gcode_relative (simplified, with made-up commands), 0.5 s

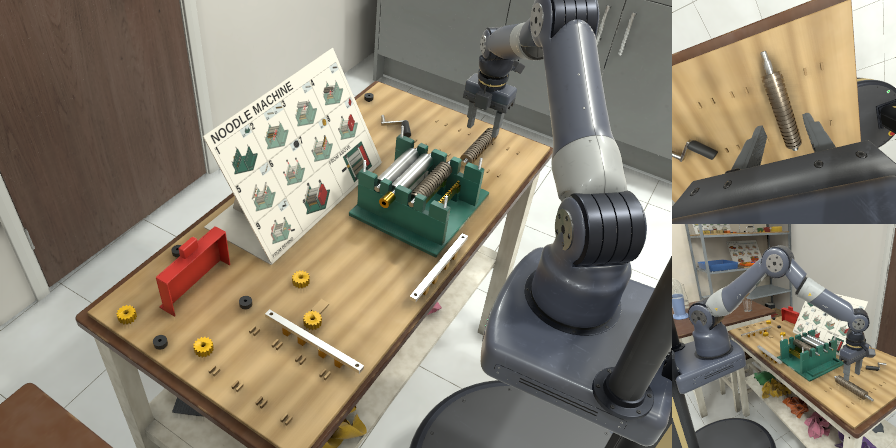R 398 -477 839, 0 0 -100, -99 10 0, 54. Base. Camera 46 876 1791, 35 -63 -69, -87 -50 1

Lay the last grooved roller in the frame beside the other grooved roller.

G91 G1 X0.3 Y-0.5 Z-44.4
